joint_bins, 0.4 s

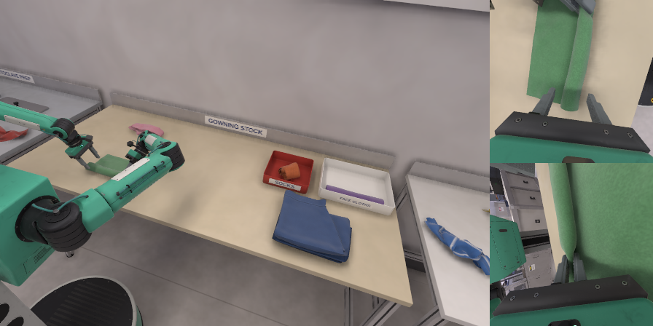R joints 93 19 -113 72 -32 95 -40, 536 -58 26, -77 24 -59, 61 -1 -79, 10. L joints 112 41 -117 119 -89 57 -17, 532 122 64, 19 -22 -96, -98 3 -20, 64. Torso joints 530. Base. Camera -243 -822 901, 76 17 -62, 27 -96 7

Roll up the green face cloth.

128 128 128 128 128 128 128 16 126 132 118 140 87 119 150 143 128 128 128 128
